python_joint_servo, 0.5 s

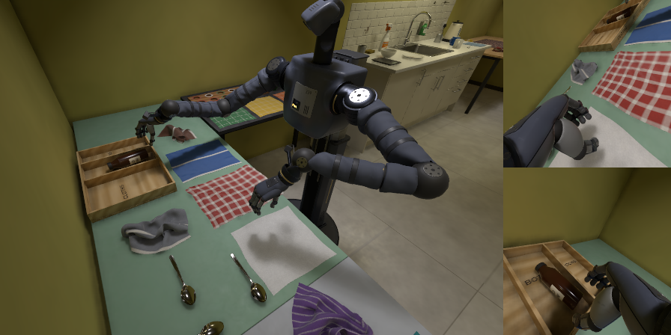R joints 45 30 -27 79 -2 -87 80, 690 -405 129, 31 -5 -95, 41 -90 18, 62, tips 15 8 124, 21 85 125, 4 86 125, -12 86 121, -28 88 109. L joints 59 71 -72 129 52 -57 40, 452 221 113, 0 -1 -100, -91 42 0, 36, tips 15 -22 124, 21 -72 126, 4 -72 125, -12 -72 122, -28 -75 109. Torso joints 689. Base. Camera 820 684 732, -44 -66 -61, -84 54 2
right.servo_j([0.789, 0.532, -0.468, 1.374, -0.028, -1.516, 1.392])
right.gripper.move(0.062)
right.move_thumb(0.015, 0.008, 0.124)
right.move_index(0.021, 0.085, 0.125)
right.move_middle(0.004, 0.086, 0.125)
right.move_ring(-0.012, 0.086, 0.121)
right.move_little(-0.028, 0.088, 0.109)
left.servo_j([1.024, 1.235, -1.259, 2.258, 0.916, -0.988, 0.695])
left.gripper.move(0.036)
left.move_thumb(0.015, -0.022, 0.124)
left.move_index(0.021, -0.072, 0.126)
left.move_middle(0.004, -0.072, 0.125)
left.move_ring(-0.012, -0.072, 0.122)
left.move_little(-0.028, -0.075, 0.109)
torso.move(0.689)
base.move(0.000, 0.000, 0.000)

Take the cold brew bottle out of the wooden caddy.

right.servo_j([0.776, 0.461, -0.397, 1.249, -0.157, -1.354, 1.688])
right.move_ring(-0.012, 0.085, 0.122)
left.move_thumb(0.015, -0.021, 0.125)
left.move_middle(0.004, -0.072, 0.126)
left.move_little(-0.027, -0.074, 0.110)
